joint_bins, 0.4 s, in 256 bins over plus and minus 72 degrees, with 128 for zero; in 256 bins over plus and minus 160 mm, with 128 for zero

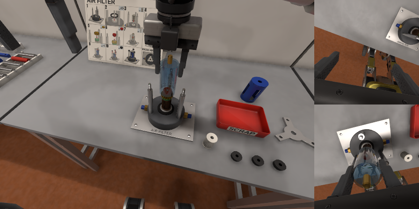R joints 105 14 -87 90 -76 96 -94, 416 0 212, 0 0 -100, -14 -99 0, 51. L joints -16 134 43 114 -44 89 -134, 331 229 314, 0 0 -100, 0 -100 0, 110. Torso joints 405. Base. Head 5 50. Camera 117 7 423, 64 6 -77, 9 -100 0

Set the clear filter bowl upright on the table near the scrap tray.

132 127 131 124 131 132 127 108 128 128 128 128 128 128 128 255 128 128 128 128 128 128
